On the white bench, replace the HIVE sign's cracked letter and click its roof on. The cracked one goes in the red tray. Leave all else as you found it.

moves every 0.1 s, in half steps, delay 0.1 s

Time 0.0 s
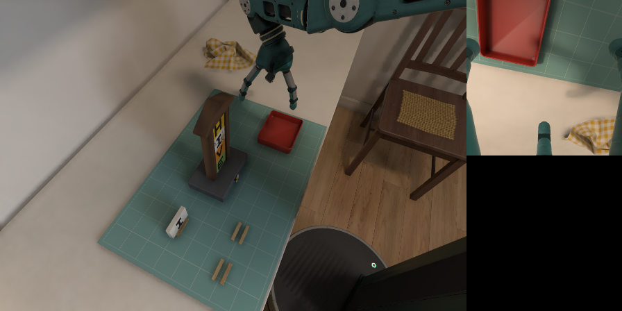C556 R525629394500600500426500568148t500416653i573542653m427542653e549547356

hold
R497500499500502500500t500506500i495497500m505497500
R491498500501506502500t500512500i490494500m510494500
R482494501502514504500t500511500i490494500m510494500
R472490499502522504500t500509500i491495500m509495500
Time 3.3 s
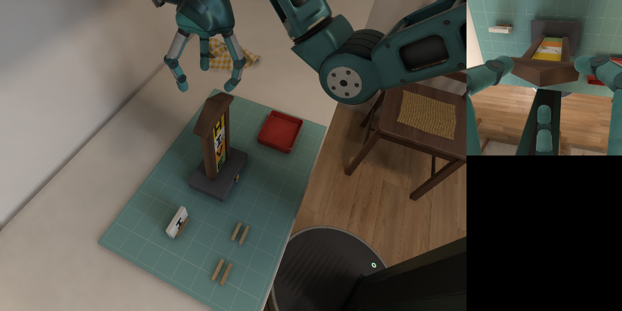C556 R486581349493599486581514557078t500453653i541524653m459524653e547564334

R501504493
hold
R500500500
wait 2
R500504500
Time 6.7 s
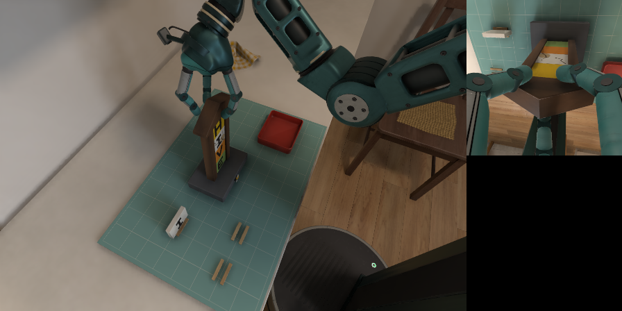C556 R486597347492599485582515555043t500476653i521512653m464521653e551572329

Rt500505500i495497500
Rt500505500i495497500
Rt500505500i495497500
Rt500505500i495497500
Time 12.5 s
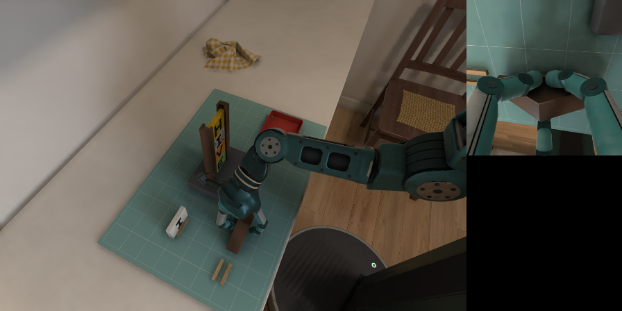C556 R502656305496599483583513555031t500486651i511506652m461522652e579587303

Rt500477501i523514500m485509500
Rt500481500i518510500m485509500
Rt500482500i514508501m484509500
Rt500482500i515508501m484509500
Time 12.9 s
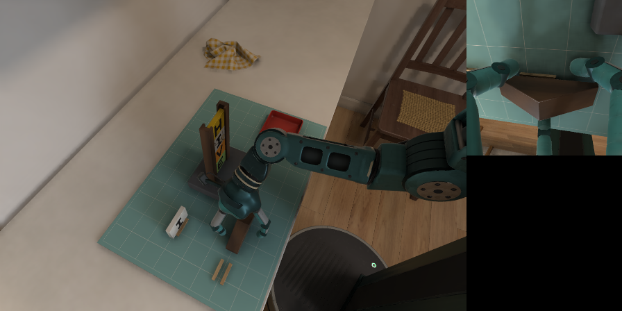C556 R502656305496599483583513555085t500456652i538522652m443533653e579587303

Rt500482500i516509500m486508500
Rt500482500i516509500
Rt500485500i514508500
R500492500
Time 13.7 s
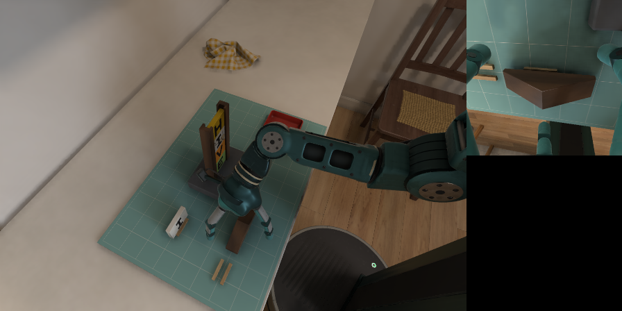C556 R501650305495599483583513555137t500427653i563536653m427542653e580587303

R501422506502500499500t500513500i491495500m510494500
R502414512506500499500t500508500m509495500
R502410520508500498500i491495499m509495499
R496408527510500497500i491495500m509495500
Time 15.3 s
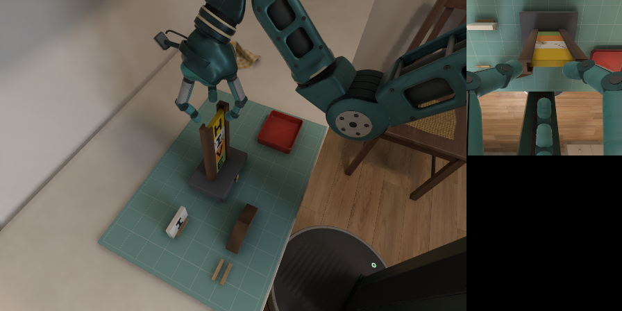C556 R489594343500600500582500557052t500465653i528516653m470517653e550574323

R494510514t500502500i500500499m501499500
R497508504
R498504501t500501500i501501500
hold
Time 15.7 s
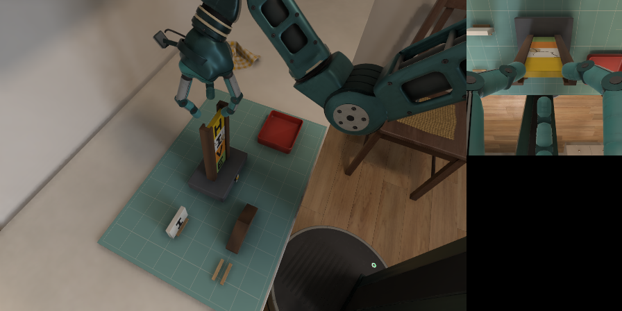C556 R488596346500600500583500556048t500467653i528516652m472516653e549573325

hold
hold
R502508499
R500520500
R500536500
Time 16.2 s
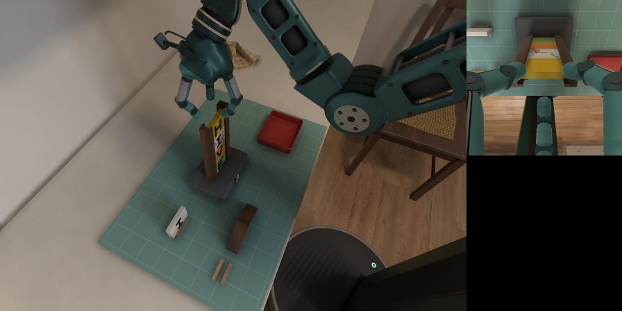C556 R488597346500600500583500556048t500467652i528516652m472516653e550573325

R501544502t500503500i498499501m503498500
R501542502t500505500i497498501m505497500
R501532502t500505500i496498500
R500520500t500505500i495497500m505497500
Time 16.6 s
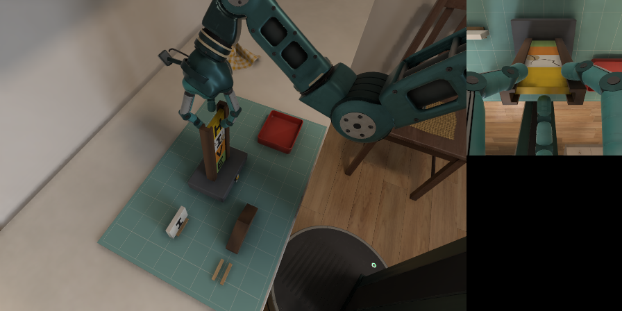C556 R488606346500600500583500556042t500471652i526515653m475514653e552575323

R500510500t500505500i495497500m505497500
R500504500t500505500i495497500m505497500
Rt500505500i495497500m505497500
Rt500505500i495497500m505497500
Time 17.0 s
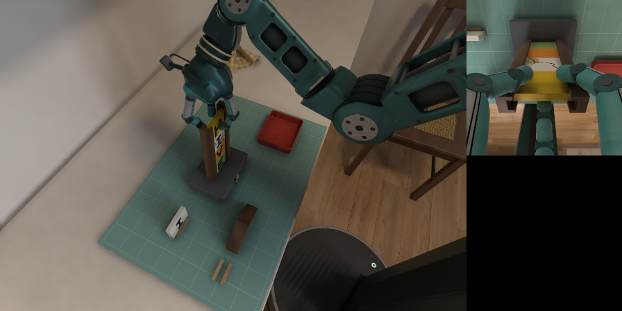C556 R488608346500600500583500556030t500477652i521512653m481511653e553575323

Rt500505500i495497500m505497500
Rt500505500i495497500m501500499
Rt500505500i495497500
Rt500505500i495497500
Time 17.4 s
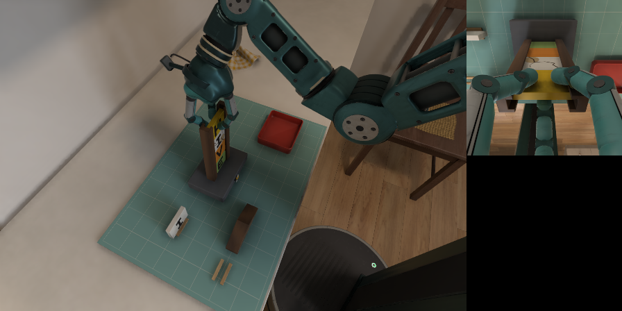C556 R488608346500600500583500556020t500483652i515509653m482510653e553576323

Rt500505500i495497499
R500500500t500505500i495497500
Rt500505500i495497500
Rt500503500i495497500
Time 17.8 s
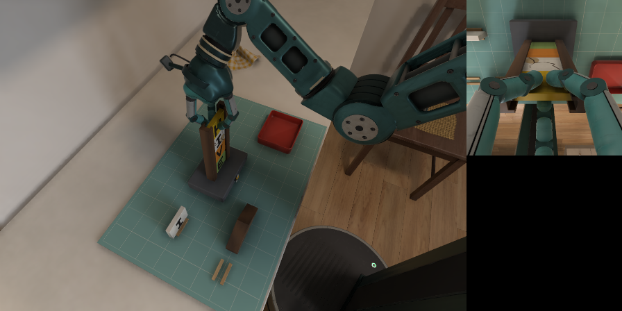C556 R488608346500600500583500556012t500489653i510506653m481511653e553576323

Rt500501500i498499499
Rt500511494i486492490m516491492
Rt500521486i474485478m529483481
Rt500527480i467481468m536479472
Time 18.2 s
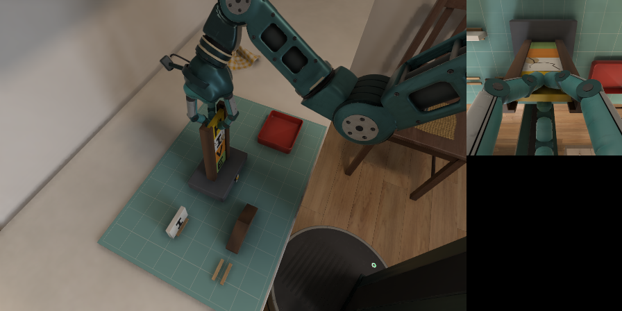C556 R488608346500600500583500556007t500493652i506504652m482510652e553576323

Ri468482470m534480473
Rt500525482
hold
R500498500
R500486500
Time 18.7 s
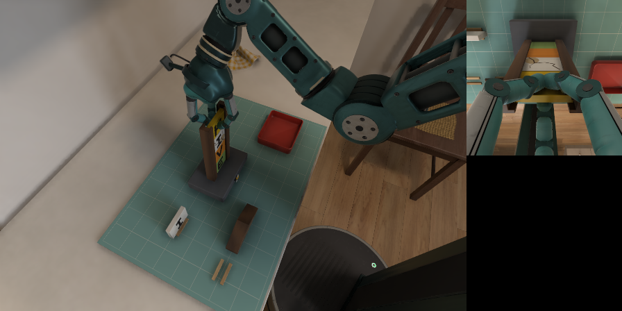C556 R488608346500600500583500556004t500494651i505503651m483510652e553576323

R502472499
R502452499
R502436499
R503434496
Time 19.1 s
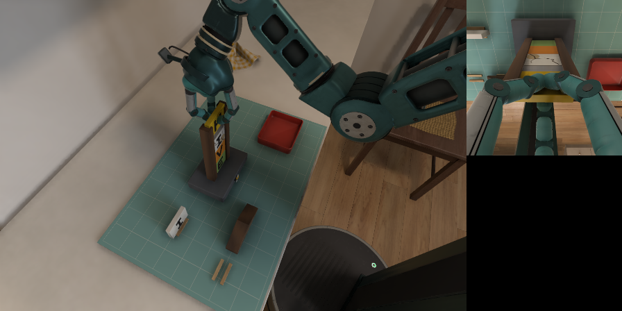C556 R488602346500600500583500556004t500494651i505503651m483510652e552574324

R504442491
R512458468
R520476439497502499500
R522502415496502497500
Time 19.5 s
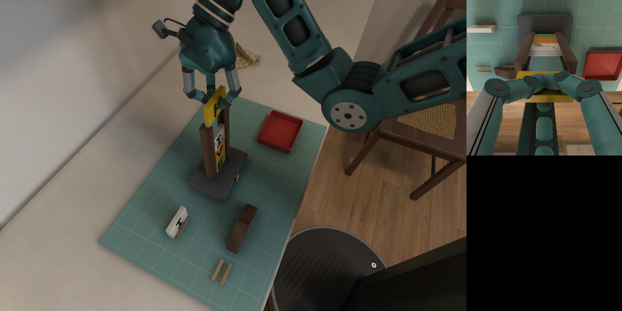C556 R489589343500600500583500556004t500494651i505503651m483510652e548572325

R522528402497502495500
R514550404498500496500
R506564415
R499572423499498498500
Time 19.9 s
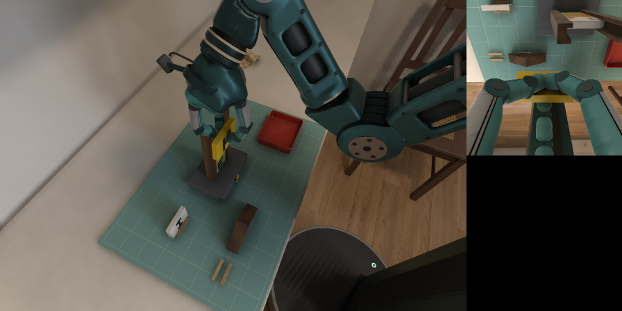C556 R493595323502600498583499555004t500494651i505503651m483510652e554578314

R495576428
R493578429500498500500
R494580426
R494582426
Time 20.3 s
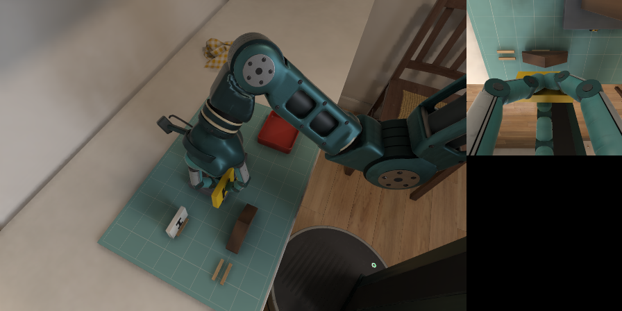C556 R493611306503600498583498556004t500494651i505503651m483510652e563583305

R493582429
R494580426500500500500
R494576426
R494576435498498501500
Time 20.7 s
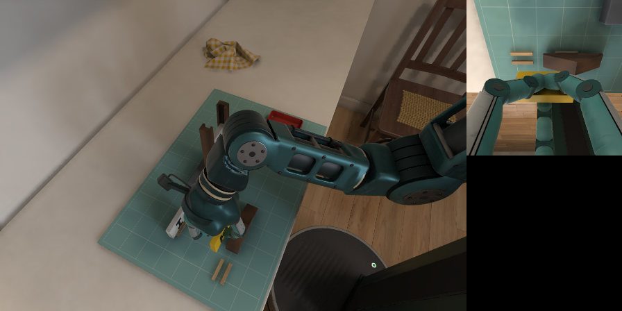C556 R491629290504600499582497557004t500494651i505503651m483510652e568585300

R496574446498498501500
R497562465
R499548482500500500500
R501532493
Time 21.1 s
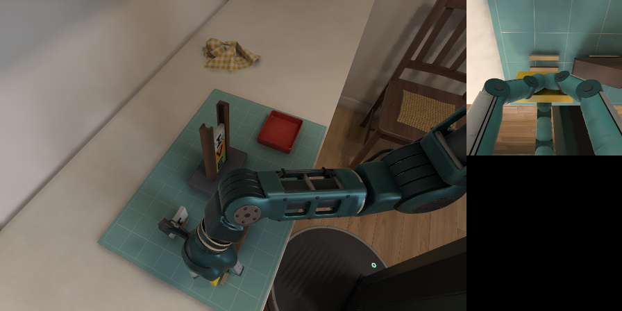C556 R491645278504600499582497558004t500494651i505503651m483510652e568585297

R499518498
hold
hold
R500500500
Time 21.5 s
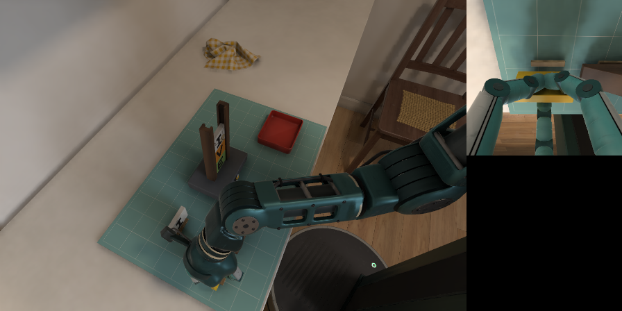C556 R490650277504600499582497558004t500494651i505503651m483510652e567584296

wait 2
R501504502499500503500
R500508504497500504500
R500510504
R502512504
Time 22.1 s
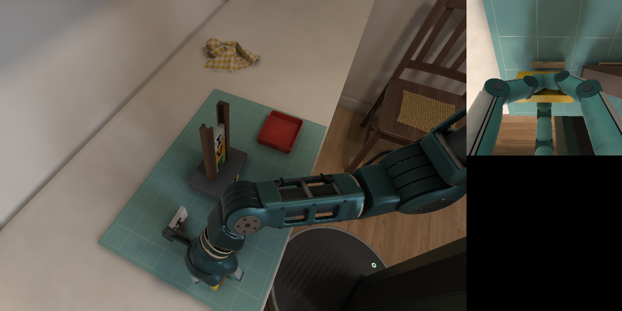C556 R490651277503600498582499558004t500494651i505503651m483510652e568585297

R501510502
R500508500t500524483i469482472m533481475
R500506500t500511491i481489484m523487485
R500504500t500486500i508504498m501499497
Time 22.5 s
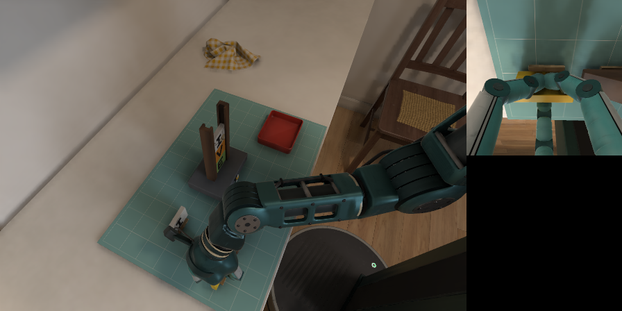C556 R491653278503600498582499557004t500494651i505503651m483510652e568585297

Rt500470502i527516502m484509501
Ri531518502m481511501
Rt500477502i527516502m482511502
Rt500490500i511506500m492505500
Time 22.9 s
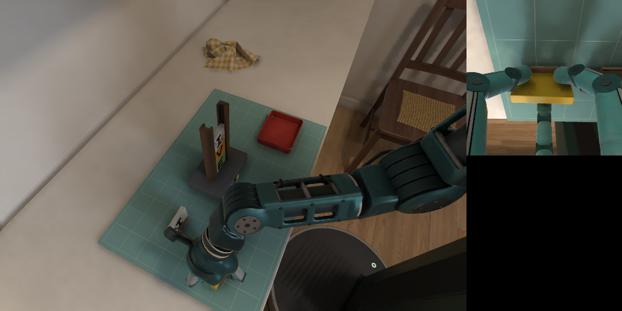C556 R491653278503600498582499558044t500469652i525514652m473516652e568585297

Rm498501500
Ri499499500
hold
R500492500
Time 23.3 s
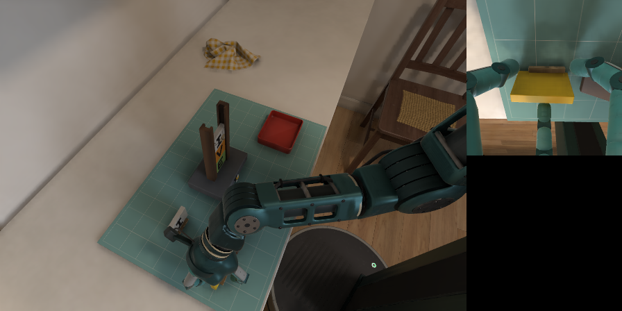C556 R491653278503600498582499558065t500459652i536521652m465520652e568585297

R500478500t500501500
R500460500t500505500i496498500m504498500
R500446500
R497430515501500502500t500505500i496498500m504498500
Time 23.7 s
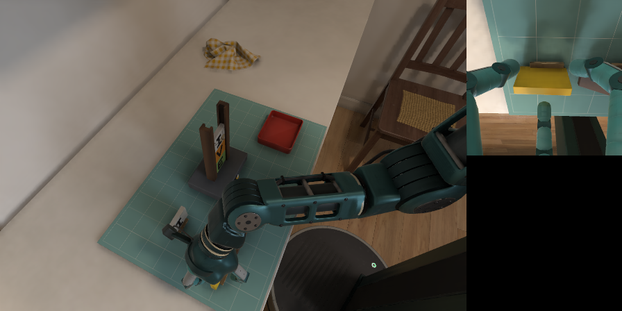C556 R491649278503600498582499558063t500461652i535520652m465520652e569585297

R495418532t500504500i496498500m504498500
R493418547502500499500t500501500i499499500m501499500
R488420554502500499500t500509498i489494497m511494497
R482422560502500499500t500501500i498499500m502499500
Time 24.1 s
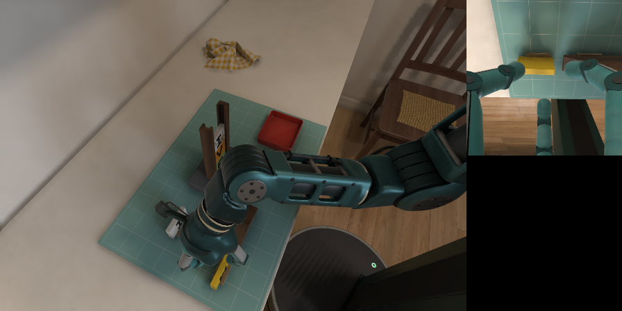C556 R490632284501600499582500557052t500466652i530517652m470517652e568585298

R480420563t500507498i491495497m509495497
R482420564504500498500t500497501i503502501m497502501
R485424565t500497501i503502501m497502501
R486426567502498499500i505503502m495503502
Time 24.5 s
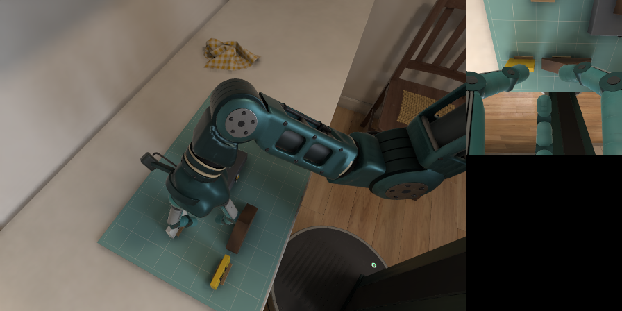C556 R486614298501600500582499557039t500472651i524514650m477513650e560582302

R487426568502498499500
R490432574502500499500
R494440581503500501500
R497456588
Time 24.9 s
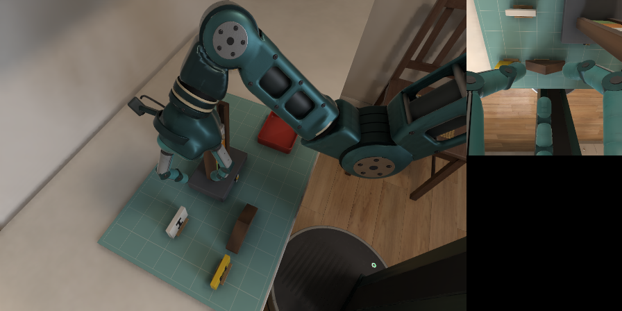C556 R483598313501600501581498558048t500468652i528516652m472516652e550577309

R503472594500502500500
R508490591
R513506584498502501500
R515514567
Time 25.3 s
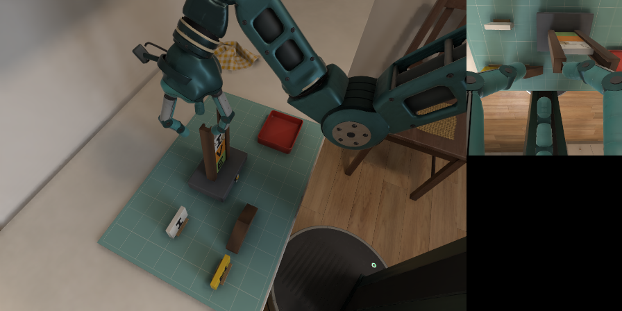C556 R484592333501600501582499557049t500468652i528516652m472516652e546573320

R517516548
R512514530500502500500
R507510517
R504506507
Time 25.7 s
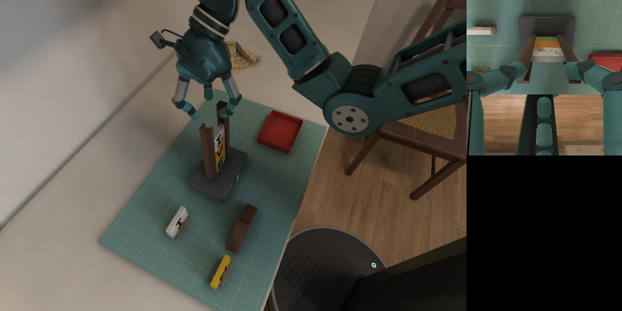C556 R487595344500600500582500557049t500468652i528516652m472516652e549572325

hold
hold
R498512501
R498528501
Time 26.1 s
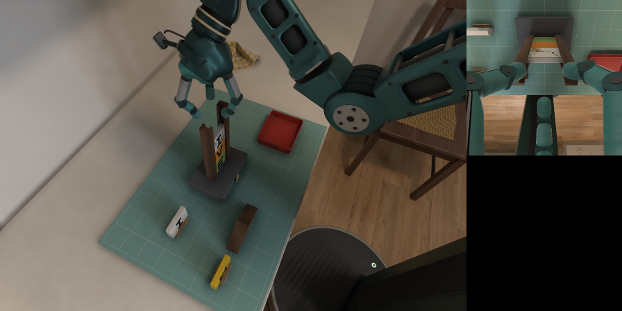C556 R488596345500600500583500556049t500468652i528516652m472516652e549573325

R498546501
R496560502501500502500
R496564500
R498560501t500503500i498499500m502499500
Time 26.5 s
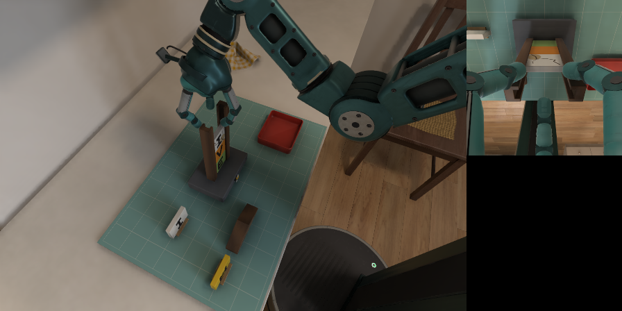C556 R487605346500600500583500556049t500468652i528516652m472516652e552575323

R501556502t500505500i496498500m504498500
R504550503t500505500
R503534501t500505500i496498500m504498500
R500520500t500505500i496498500m504498500
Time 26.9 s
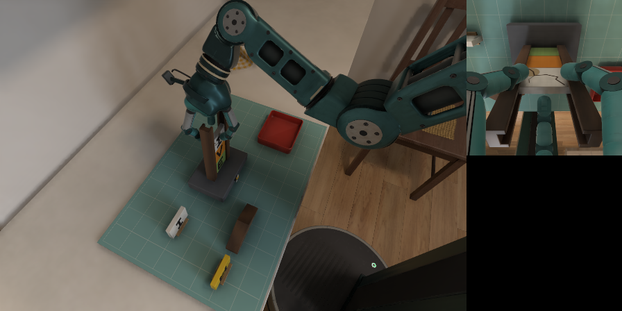C556 R487618346500600500583500556041t500472652i526515652m475515652e555577321

Rt500505500i496498500m504498500
Rt500505500i496498500m504498500
Rt500505500i496498500m504498500
Rt500505500i496498500m500500499
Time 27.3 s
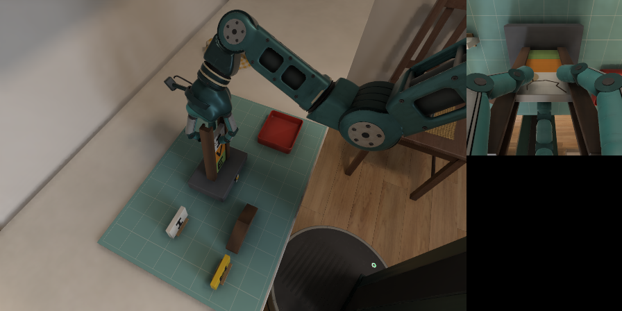C556 R487620346500600500583500556031t500478652i521512652m478513653e556577321

Rt500505500i496498500m499500500
Rt500505500i496498500
Rt500505500i496498500
Rt500505500i496498500
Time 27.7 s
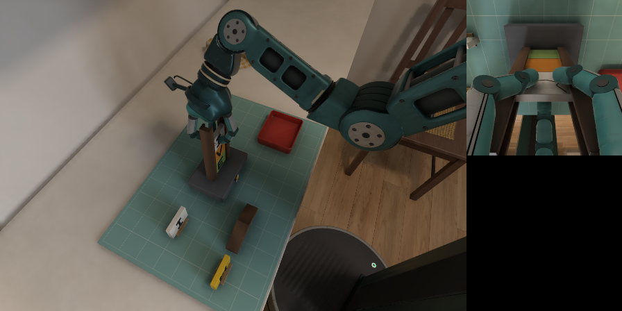C556 R487620346500600500583500556024t500484652i517510652m478513653e556577321

Rt500505500i496498500
Rt500505500i496498500
Rt500505500i496498500
Rt500505500i496498500
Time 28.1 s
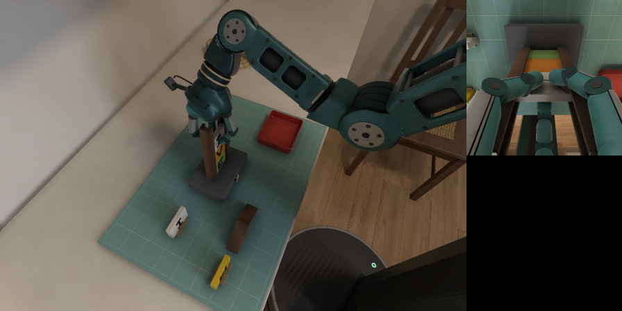C556 R487620346500600500583500556017t500490653i513507652m478513653e556577321

Ri496497500
Ri496497500
Ri495497500
Rt500502499i498499499m502499499
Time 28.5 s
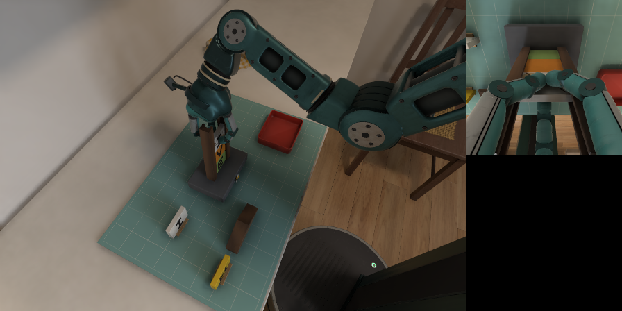C556 R487620346500600500583500556012t500494653i509505653m478513653e556577321

Rt500512493i485492490m515491493
Rt500523485i473485478m528484483
R500498500t500529479i466481468m535480475
R501488502
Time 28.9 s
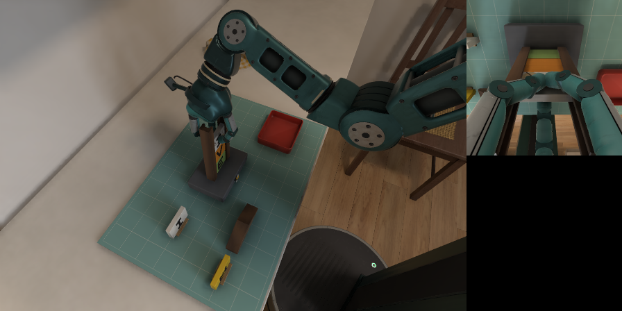C556 R487620346500600500583500556007t500495652i507504652m481511652e556577321

R501474502
R501454502
R501436502
R502430504
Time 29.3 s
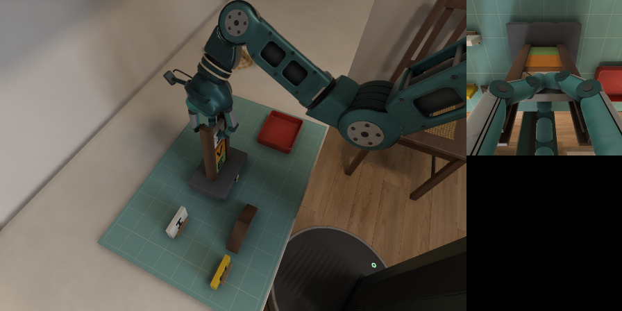C556 R487615346499600500583500556005t500496652i506503652m482511651e555577322

R502430504
R502430504
R503430505
R500438509
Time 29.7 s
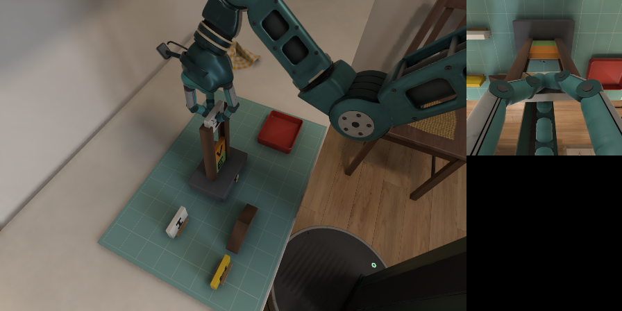C556 R487599346499600501583500556005t500495652i506503652m482510651e551574324

R494450519
R486466546500500500500
R482486571503502501500
R495514587
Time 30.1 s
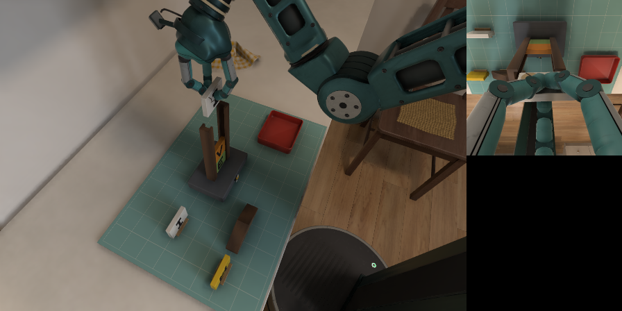C556 R486588351499600501583500556005t500495652i506503652m482510651e546568330

R512538589
R532554576503500501500
R548562560
R559568541502500499500
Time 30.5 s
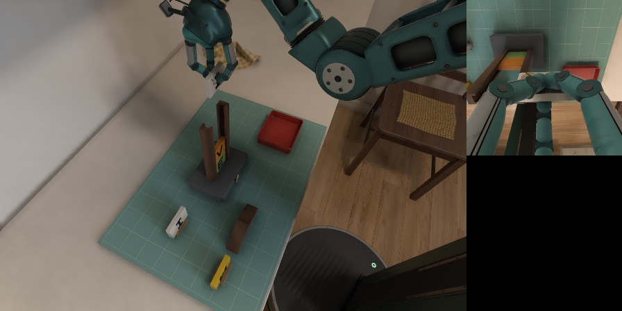C556 R488595370499600502583500555005t500495652i506503652m482510651e548565338

R565572528499500498500t500523484i473485477m527485482
R572570520498498496500t500521487i476486481m523487486
R581568515498498496500
R583568514499498498500
